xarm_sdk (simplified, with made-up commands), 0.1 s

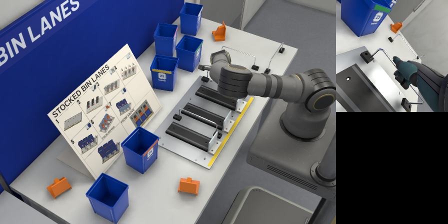R 417 -168 47, -5 10 -99, 5 -99 -11, 0, tips 46 84 66, 20 39 47, 4 38 45. Base. Camera 5 947 1159, 35 -58 -74, -86 -51 -1
arm.set_servo_cartesian([416.7, -167.9, 47.4, -173.9, 2.7, 3.5])
arm.set_gripper_position(0)
arm.move_thumb(46.1, 83.9, 65.8)
arm.move_index(19.7, 39.3, 47.4)
arm.move_middle(4.1, 38.0, 44.8)
base.move(0.0, 0.0, 0.0)

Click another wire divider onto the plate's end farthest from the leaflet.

arm.set_servo_cartesian([416.7, -169.6, 43.7, -173.9, 2.7, 3.5])
arm.move_thumb(46.4, 83.8, 65.9)
arm.move_index(19.9, 41.6, 46.5)
arm.move_middle(4.1, 41.1, 44.0)
base.move(-0.2, 0.3, 0.0)
